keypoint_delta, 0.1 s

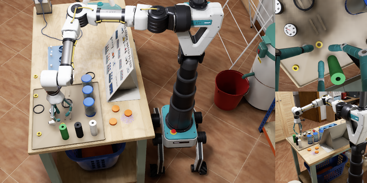R -380 1455 996, 1 100 1, 65 0 -76, 39, tips 0 -26 200, 22 13 200, -22 13 200. Base. Camera 2414, 1 78 62, 100 -1 0

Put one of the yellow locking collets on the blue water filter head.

R497544501494499502500500495t500500500i500500500m500500500 B500500500
